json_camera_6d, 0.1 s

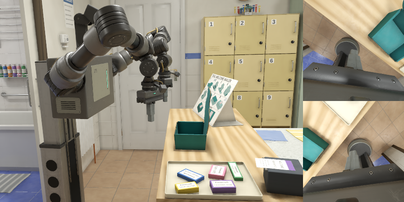R -2 71 1105, 3 98 20, -66 17 -73, 0. L 75 -8 1483, 3 98 20, 31 18 -93, 0. Base. Camera 472, -3 -98 -20
{"right": {"position": [-0.002, 0.071, 1.105], "rotation": [0.751, 0.109, -0.651, -0.659, 0.171, -0.733], "gripper": 0.000}, "left": {"position": [0.075, -0.008, 1.483], "rotation": [0.949, -0.094, 0.301, 0.314, 0.182, -0.932], "gripper": 0.000}, "base": [0.000, 0.000, 0.000]}

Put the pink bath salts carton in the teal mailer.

{"right": {"position": [-0.002, 0.071, 1.105], "rotation": [0.752, 0.108, -0.651, -0.659, 0.171, -0.733], "gripper": 0.000}, "left": {"position": [0.075, -0.008, 1.483], "rotation": [0.948, -0.092, 0.306, 0.318, 0.179, -0.931], "gripper": 0.000}, "base": [0.000, 0.000, 0.033]}
